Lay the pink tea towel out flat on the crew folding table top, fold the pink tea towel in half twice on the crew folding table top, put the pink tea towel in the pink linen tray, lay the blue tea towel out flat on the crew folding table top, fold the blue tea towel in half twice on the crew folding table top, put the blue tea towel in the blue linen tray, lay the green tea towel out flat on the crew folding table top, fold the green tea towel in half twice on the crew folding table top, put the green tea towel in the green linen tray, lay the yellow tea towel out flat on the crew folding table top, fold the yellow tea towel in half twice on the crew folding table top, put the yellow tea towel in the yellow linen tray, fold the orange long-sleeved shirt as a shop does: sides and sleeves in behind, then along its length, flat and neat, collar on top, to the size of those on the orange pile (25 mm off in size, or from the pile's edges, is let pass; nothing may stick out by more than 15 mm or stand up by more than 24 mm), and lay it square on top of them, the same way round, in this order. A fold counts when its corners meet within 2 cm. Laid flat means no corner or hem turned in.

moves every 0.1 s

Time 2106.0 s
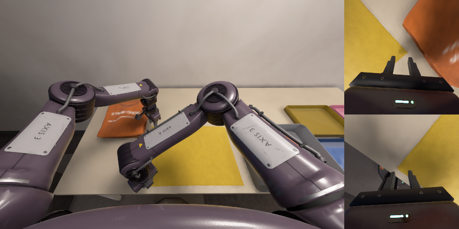C550 R471660284500600500571500571035e529555307 L470660366500600499429500571035e433557311 E500550

hold
hold
R501500499
hold
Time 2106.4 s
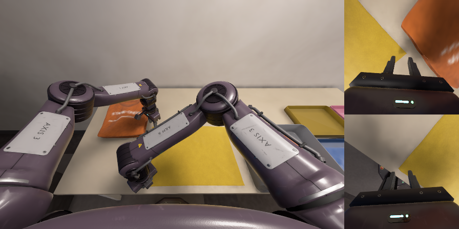C550 R471660284500600500571500571035e530555307 L470659367500600500429500571035e434557311 E500550

hold
R500503499 L500502499
R500506499e504508501 L499505499
R500511498e507517501 L498511499500500499500
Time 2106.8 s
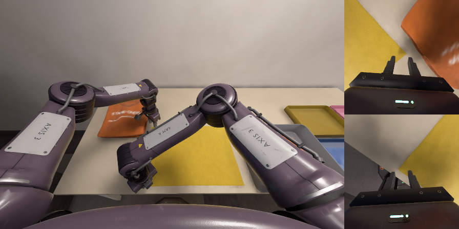C550 R471661283500600500571500571035e530556307 L470660367500600500429500571035e434557311 E500550

R501515498e507521500 L498516500499500499500
R502517499e507521499 L498517500499500499500
R502517499e505516498 L499517499
R501515498e503512498 L499514499
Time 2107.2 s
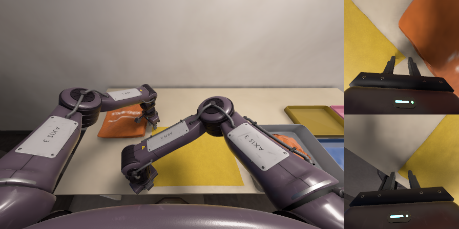C550 R471669283500600500571500571035e532567306 L469669367502600498429503571035e436562310 E500550

R500512498e503510499 L500511499500500500500
R500509499e504510500 L500508499
R501507500e505508500 L500507499
R501506500 L500505499
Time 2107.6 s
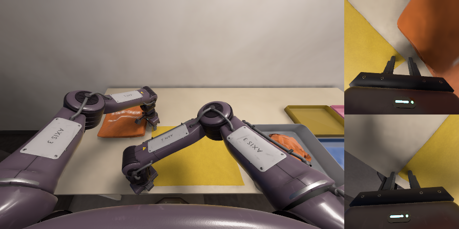C550 R471671283500600500571500571035e533570306 L468671367502600498429503571035e438565311 E500550

L501504499
hold
hold
R501506500499500501495 L500504499500500500495
hold
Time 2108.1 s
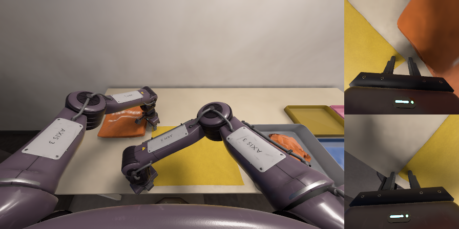C550 R471671284500600501571499571035e533571306 L468671368502600498429503571035e438565311 E500550

hold
R501506500499500501505
R501506499499500501500
R500506499499500501515
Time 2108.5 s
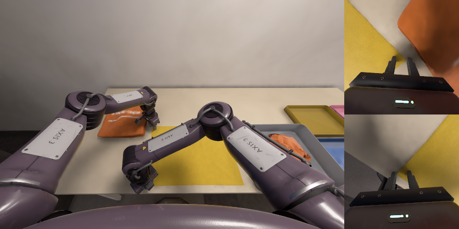C550 R471671284500600501571499571030e533571306 L468671368502600498429503571030e438565311 E500550

R500506499499500501495 L500504499501500500494
R501506499 L501504499
R501506500499500501490 L500504499500500501495
R503506502500500500500 L501504499
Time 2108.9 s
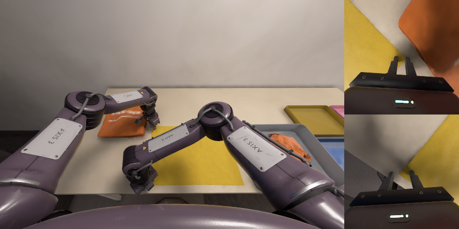C550 R471671284500600500571500571045e533571306 L469671368503600498429503571020e438565311 E500550

R504506503500500500470 L501504498500500501494
R503506502
R501506499499500501490 L501505498501500500496
R500506498499500501494 L501505497
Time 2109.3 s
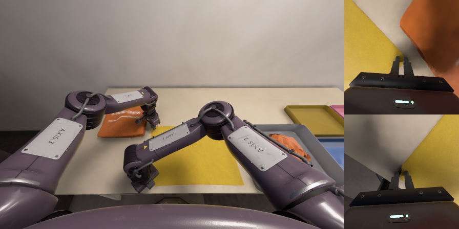C550 R472671285500600501571499571015e533570306 L469671367502600498430503571011e438565311 E500550

R501506498499500501492 L501504498500499500496
R501506498 L501504497
R502506498
L501504498
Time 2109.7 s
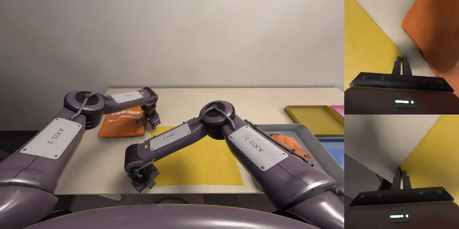C550 R472671285500600501571499571006e534570306 L470671366502600498429503570005e438565311 E500550

R502506499 L501504497
R503506499 L501504496
L501504497
L501504498500500501495
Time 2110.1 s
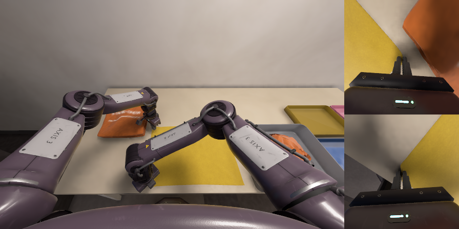C550 R472671285499600501571500571005e535570307 L470671366502600498429503570004e437564311 E500550

hold
hold
hold
hold
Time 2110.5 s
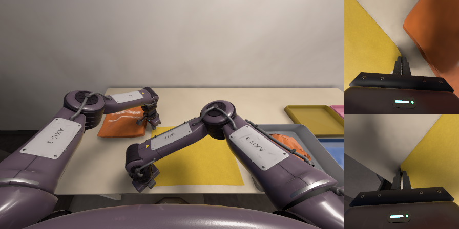C550 R472671286499600501571500571005e535570307 L470671366502600498429503570002e438564311 E500550

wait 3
R503505499
L501503498
R503503499499500500495 L501502498
R503501499 L501500498
R502499499 L501498498
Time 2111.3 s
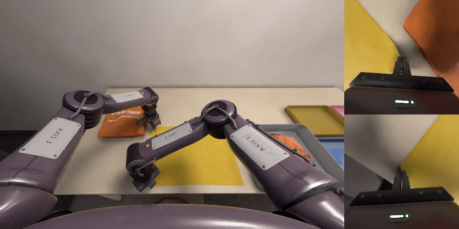C550 R473671285500600500570500571002e536570306 L470670365502600498429503570002e437564310 E500550

R501497498 L501496499
hold
R501499499 L500498498
hold
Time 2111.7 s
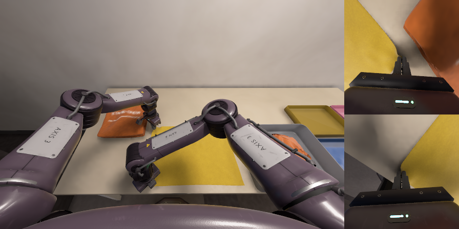C550 R473670285499600500571500571002e536569307 L470669365502600498429503570002e437563310 E500550

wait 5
R500502499
hold
hold
hold
